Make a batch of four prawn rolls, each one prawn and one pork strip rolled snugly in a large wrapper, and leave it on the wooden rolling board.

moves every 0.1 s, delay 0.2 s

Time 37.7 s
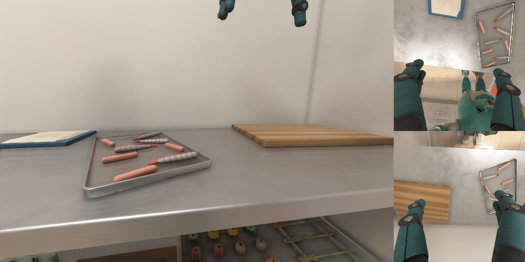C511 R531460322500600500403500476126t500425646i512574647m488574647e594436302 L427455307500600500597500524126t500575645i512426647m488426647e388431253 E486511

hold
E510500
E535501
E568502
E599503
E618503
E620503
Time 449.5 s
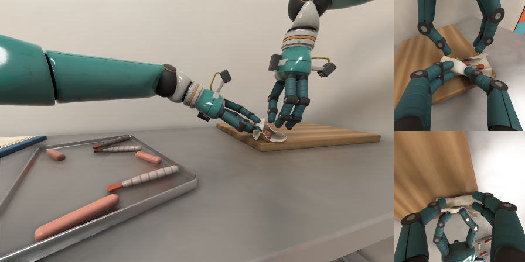C512 R548512337486599503494502400051t500465645i512533647m488533647e614444290 L534517340590545498486523404019t500518645i512482646m488482646e437492282 E482512

hold
R502500501500498500500t500508500i500491500m500491500 L500500500
R503501501500496500500t500512500i500488500m500488500 L499500500500501500500
R505501501500493500500t500512500i500488500m500488500 L498500500t500501500
R506500502500491500500t500503499i500498499m500498499 L498499501500501500500
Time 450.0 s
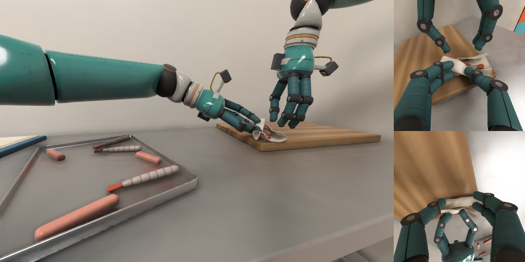C512 R549512337486599502497502400040t500470646i512528647m488528647e615445289 L534517340589545497486523404019t500518645i512482646m488482646e437492282 E482512

R505500503501490500500t500511497i500491498m500491498 L497499501501502500500t500502500
R504501504501490500500t500502500i500498500m500498500 L498500500t500501500
R503501503500491500500t500512497i500490498m500490498e498497501 L498500500501501500500
R502502503500491500500t500499502i500500501m500500501 L497500500
R501502503500490500500t500505499i500495499m500495499 L497500501500501500500
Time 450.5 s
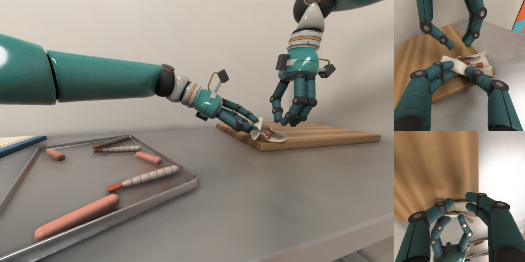C512 R551513338486599500514502401021t500481644i512519646m488519646e615445289 L532517341589545496483524404021t500520645i512482646m488482646e437492282 E482512

R501504502500490500500t500496502i500503501m500503501 L497501501500502500500
R500505503500491500500i500502501 L498500501501502500500
R500507503500492500500 L498500500
R499508502500494500500
R499508502500497500500 L498501501500501500500
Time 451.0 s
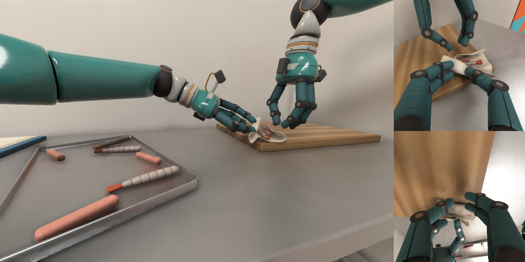C512 R551515340486599498532502405021t500481645i512518647m488518646e614445291 L531517341589545494481525405021t500520645i512482646m488482646e438492282 E482512

R499505501500499500500 L499501501
R500502500
hold
hold
hold
hold
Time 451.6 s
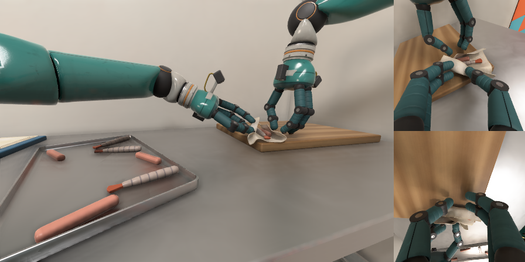C512 R551517340486599497535502406022t500480645i512519647m488519646e613445292 L531517341589545493480525405021t500520645i512482646m488482646e438492282 E482512

R499500500500499500500
R498501501
R498501501500499500500
R497501501
R497500500
R496500500
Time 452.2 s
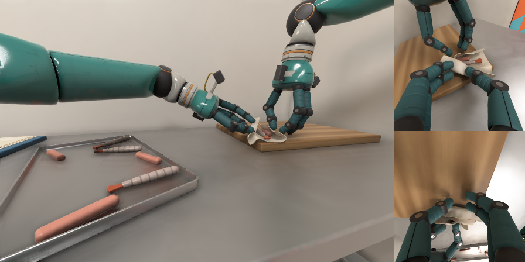C512 R550518340486599497536502407022t500480645i512519647m488519646e612446293 L531517341589545493480525405021t500520645i512482646m488482646e438492282 E482512

R496501500500499500500
R496501500
R496500500
R497500501
R497500501500501500500
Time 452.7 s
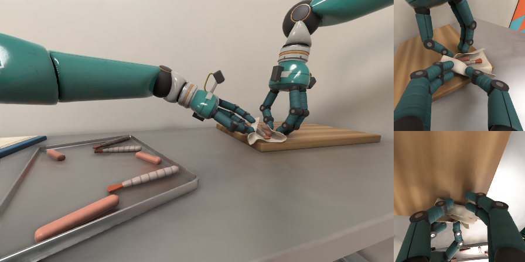C512 R548518340486599497537502407022t500480645i512519647m488519646e611445294 L530517341589545493480525405021t500520645i512482646m488482646e438492282 E482512

R497499500
R497498500500502500500
R497498500500502500500
R498499500500502500500
R498499500500503500500
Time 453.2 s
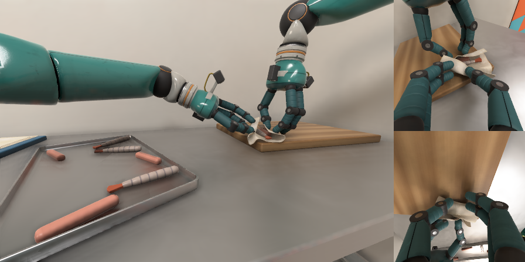C512 R547517341486599497534502406022t500480645i512519647m488519646e610445294 L530517341589545493480525405021t500520645i512482646m488482646e438492282 E482512

R497499501500503500500
R497500501500503500500
R497500500500503500500
R497500500500503500500
R497499500500503500500
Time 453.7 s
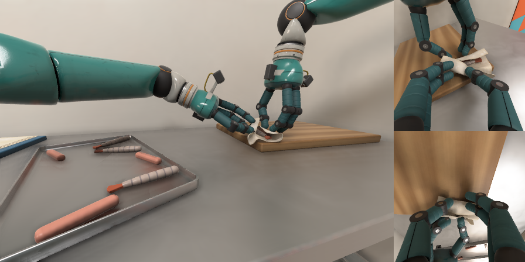C512 R545517341486599498529502404022t500480645i512519647m488519646e610445295 L530518341589545493480525405021t500520645i512482646m488482646e438492282 E482512

R497499500500503500500
R497500500500504500500
R497500500500504500500
R497500500500503500500e498496500
R497500500500503500500
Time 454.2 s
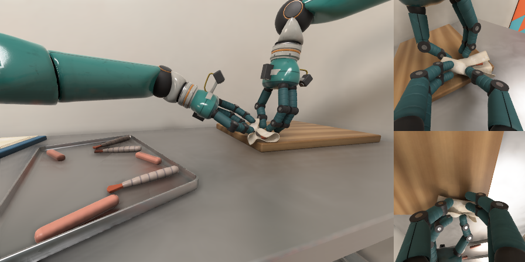C512 R543517341486599499522502403022t500480645i512519647m488519646e609445296 L530517341589545493480525405021t500520645i512482646m488482646e438492282 E482512

R497499500500503500500
R497500501500503500500
R497500501500503500500 Lm500499501
R497500501500502500500m500500501
hold
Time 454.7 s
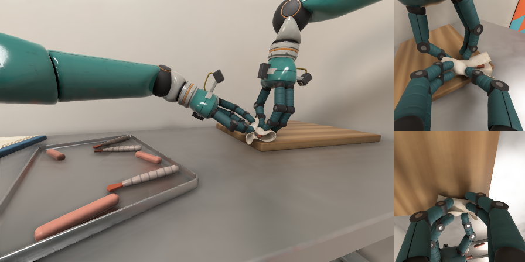C512 R542516341486599500517502402021t500480645i512519647m488519646e608443296 L530517341589545493480525405020t500520645i512482646m488482646e438492282 E482512

hold
Rt500498501m500499500
hold
hold
Lm500498501
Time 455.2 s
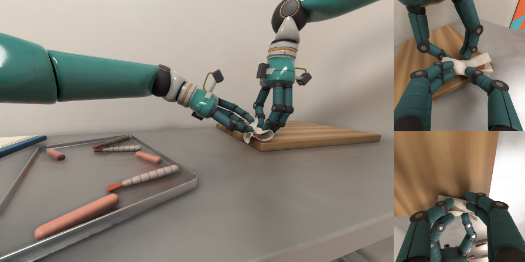C512 R542516341486599500516502401021t500481645i512519647m488519647e608443296 L530517341589545494480525405020t500519645i512482646m488482646e438492282 E482512

hold
L501500499
Rt500498500 L501499499499501500500
Rm500499499 L500498499m500498501
Rt500497500 L500497500500501500500
L500496501500501500500m500498501
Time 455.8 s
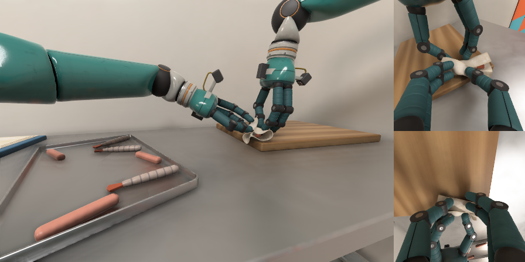C512 R542516341486599500516502401021t500480645i512519647m488519647e607443296 L530517341589545493480524405021t500519645i512482646m488482647e438491282 E482512

L500496501500501500500
Rt500500501 L499496501500501500500m500499500
Rt500501500m500501500 L499496502m500501499
Rt500502500 L500497502
L500498501500501500500
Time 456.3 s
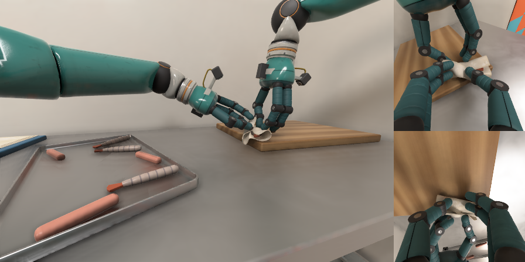C512 R541516341486599500516502401023t500478646i512519647m488518646e607443296 L529515342589545491478524406021t500520645i512482646m488480647e439490283 E482512

L500498501
L501497502500501500500
L502498501500501500500
L503499501500501500500
L503500501
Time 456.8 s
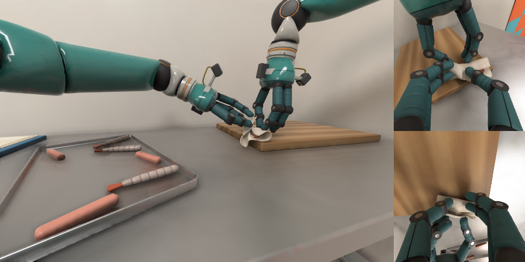C512 R541516341486599500516502401022t500480646i512519647m488519646e607443296 L530513342589545490477524406021t500520645i512482646m488481646e442488283 E482512

L503500500500501500500
L503501500
L504500500
L504500500500501501500
L503501500
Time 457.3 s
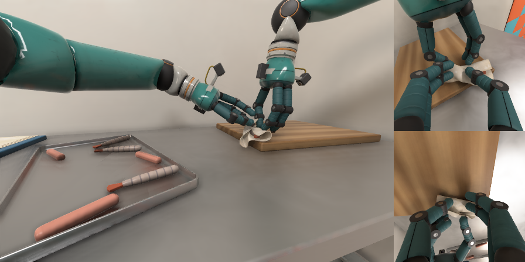C512 R541516341486599500516502401022t500480646i512519647m488519646e607443296 L531513342589545488475524406021t500520645i512482646m488481646e445487283 E482512

L503501499500501500500
L503502499
L504502500500501500500
L503502500
L502502500500501500500
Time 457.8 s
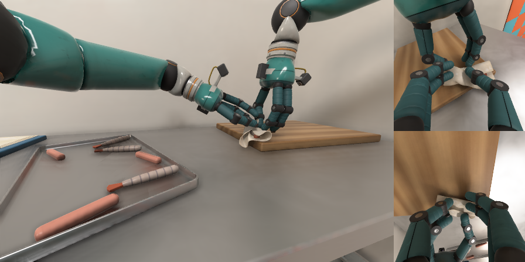C512 R541516341486599500516502401022t500480646i512519647m488519646e607443296 L533514342588545487474524407021t500520645i512482646m488481646e448487284 E482512

L502502500
L502502500500501500500
L502502499i500499501
L502501499
hold
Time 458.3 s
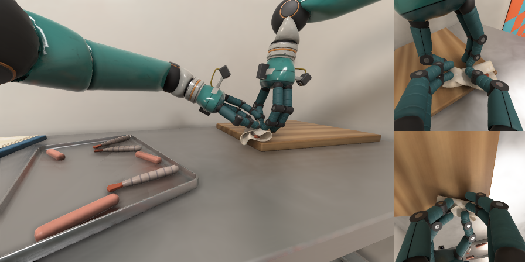C512 R542516341486599500516502401022t500480646i512519647m488519646e608443296 L534515342588545485472524407020t500520645i512482646m488482646e451486283 E482512

Li500498501m500500501
hold
hold
L501502500501500500500
R499498500501498500500 L501502499503499501500i500497501
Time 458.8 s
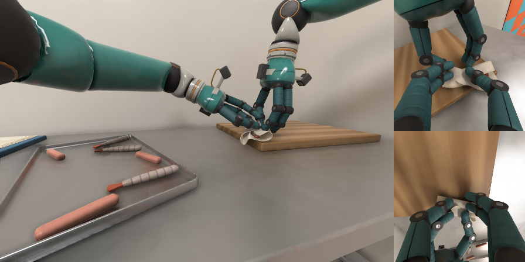C512 R542517341486599500516502401021t500480646i512519647m488519646e608443296 L534515342588545485472524407020t500520645i512483646m488482647e451486283 E482512

Rt500499500 L501502499503499501500m500499500
R498498500500498501500 L500502499502499500500
Li500497501m500498500
R497499501500499500500 L499502500501499500500m500498501
R497499500 L499502500
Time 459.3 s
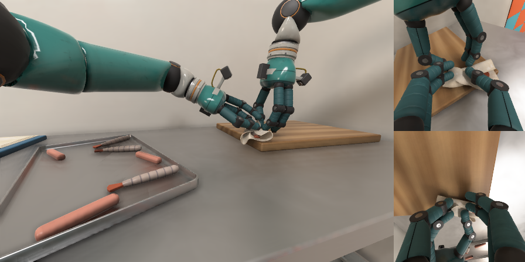C512 R542516341486599499518502402022t500479646i512519647m488519646e608443296 L534515342588546489474528408020t500520645i512482647m488482646e446488283 E482512

R497498499 L498502500
R497498499t500501499 L498502499
R497498500 L498502500
R497498500 L498502501500499501500
R497498500 L497502501m500499500
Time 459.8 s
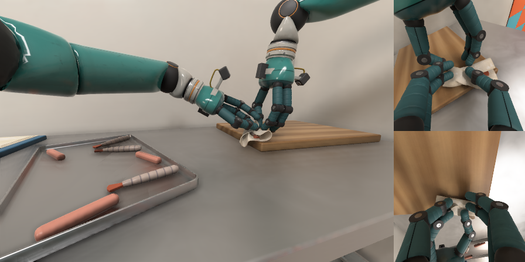C512 R541516341486599499518502402023t500479645i512519647m488519646e607443297 L533515342588546490474529408021t500519645i512481647m488481647e444489283 E482512

R496499500t500502500 L497502500500499500500
L498502500500499500500
R497500501 L498503501
R497500501 L497503501500499500500
R497500500 L497504501i500498500e493499500
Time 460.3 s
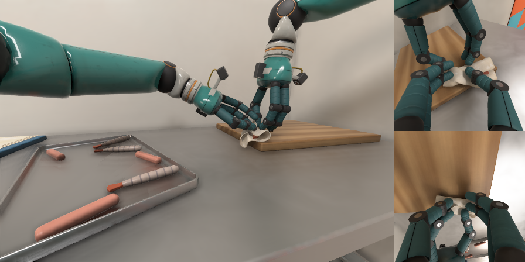C512 R540516341486599499518502402022t500480645i512519647m488519646e606443298 L532516342588546492476530408021t500519645i512481647m488481647e442490283 E482512

L497504501
R498500500 L497505501500499501500
L497505502
R498500501 L496506502m500501500
R498500501 L495506502500499501500t500501501
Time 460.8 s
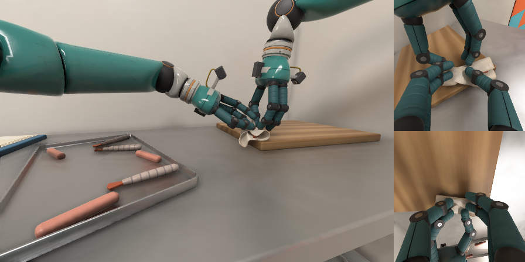C512 R539515342486599499519502402022t500480645i512519647m488519646e606443298 L531515342589546493477530407021t500519645i512481646m488480647e440489283 E482512

R498501501
R498501501 L497507502500499501500t500502501
Lm500501500
hold
Lm500502500
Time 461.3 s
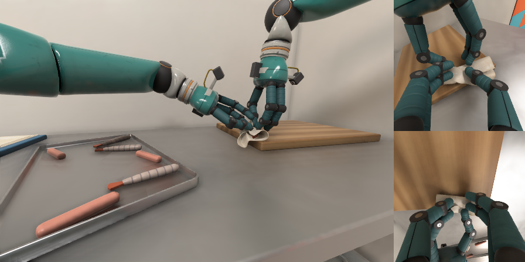C512 R538516342486599499519502402021t500480645i512519647m488519646e605443299 L530515342589546494478530407021t500519646i512481646m488481647e438489283 E482512

hold
hold
L500505501499500501500i500499501
L501504501t500503500
R500500500 L501502500499501501500m500503499
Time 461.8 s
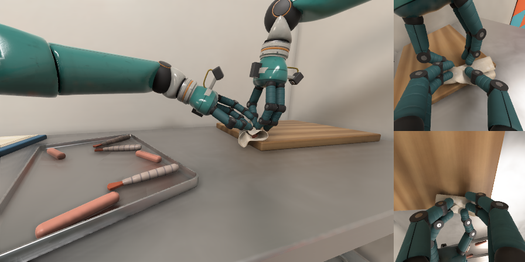C512 R538516342486599499519502402022t500480645i512519647m488519646e605443299 L530515343589546494478530407021t500519645i512481646m488480647e438489283 E482512

R500500500 L502501500498501501500
R501500501 L503501500
R502501501t500500501 L504501501t500502501
R504500502 L506501502
R505500503t500499500 L507501503t500501501i500497501
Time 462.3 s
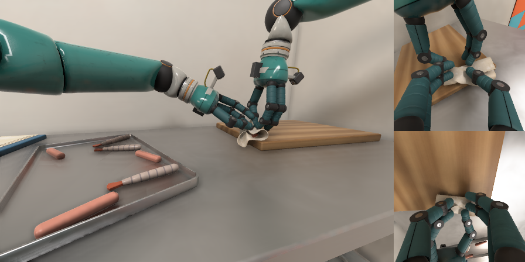C512 R538516342486599499519502402021t500481645i512519647m488519646e605443298 L531515343588546492477528407022t500521645i512483647m488482646e440488283 E482512

R506500503 L508502503
R506500503 L507502504t500499500
R507500504 L507502504t500498499i500496500
R507500504 L508502504
R507501504e502497498 L508502504t500498500m500499501
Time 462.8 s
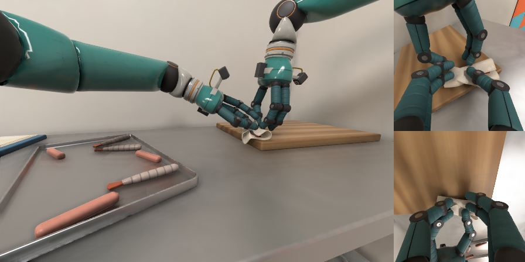C512 R542515344486599499519502402022t500479646i512519647m488519646e607444297 L534515345588546492477528407022t500521646i512482647m488483646e447487284 E482512

R507500503 L508501504i500497501
R507500503t500501500 L508501504
R507501503 L507501503500500500500t500499500
R506500504 L507500504m500499500e518495499
R506501504 L508500504i500498501
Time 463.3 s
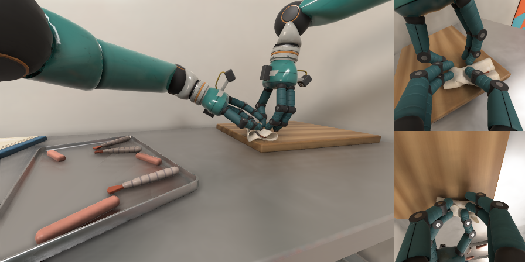C512 R546517345486599499519502402023t500479646i512519647m488519646e608444296 L538516346588546492477528407021t500519646i512481646m488482647e454485283 E482512

R506500503 L507500503
R506500503t500501500 L506500502i500498501e531487494
hold
hold
hold
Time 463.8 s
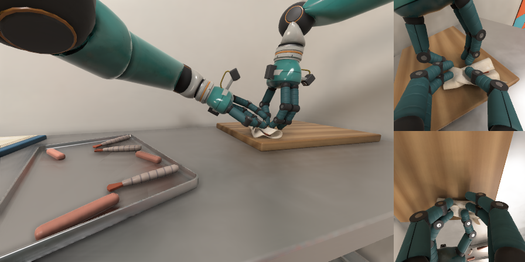C512 R549516347486599499519502402022t500480646i512519647m488519646e609445296 L541516348588546492477528407021t500519646i512481647m488481647e468479281 E482512

R500500500 L500500500t500501499i500499500
hold
hold
L499498500i500499500e488504503
Rt500501499 L497496500t500500501i500500501
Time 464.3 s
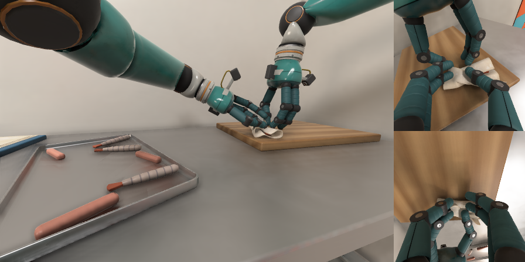C512 R549516347486599499519502402022t500480646i512519647m488519646e609445295 L541515348588546492477528407021t500519645i512481647m488481647e468479281 E482512

L493495499501500501500i500501500
Rt500499500 L490494498501500502500t500499500i500503499m500503499
L488493499501500504500t500495498i500506498m500506498
L489493499500500506500t500501500i500500499m500499500
L490492499500500506500t500501500i500499500m500498500
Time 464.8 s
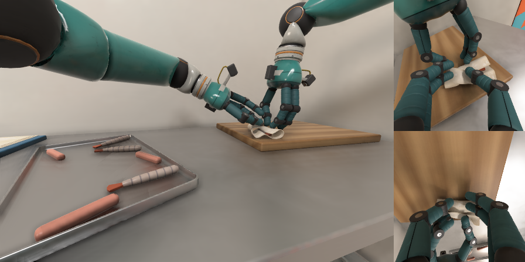C512 R549516347486599499519502402022t500480645i512519647m488519646e609445295 L537513347587550493476529407018t500518645i512483646m488483646e455482284 E482512

L490491499501500506500t500502501m500497501
L490493498501500506500
L490494497500500506500
L490493498500500507500
L490492498501500507500
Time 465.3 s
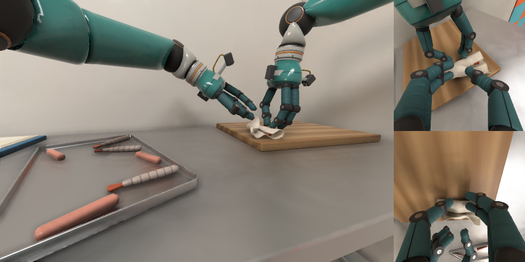C512 R549516347486599499519502402022t500480645i512519647m488519646e609445295 L531509346580559494473526407020t500519645i512482646m488482647e448478285 E482512

L492494498501500505500
L495496498501501504500
hold
L500499499
hold
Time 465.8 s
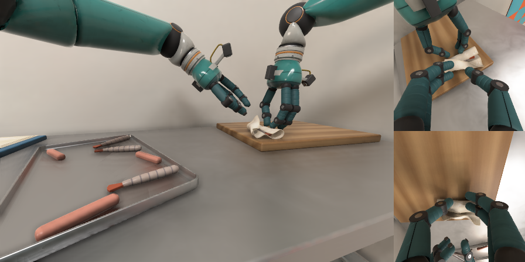C512 R549516347486599499519502402022t500480645i512519647m488519646e609445295 L527506345574567494470525408020t500519645i512482646m488482647e445474285 E482512

hold
R499498500501500500500
R499497499501500499500
R497496499501499498500 L500500500
R495496500500498498500
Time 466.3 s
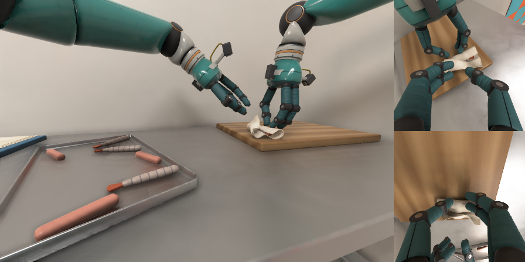C512 R549515347487599500519503402022t500480645i512519647m488519646e609444295 L527506345574567494470525408020t500519645i512482646m488482647e445474285 E482512

R494497501500497498500
R494499501500496499500
R494500500500496499500
R495501500500496498500
R496502500500497498500
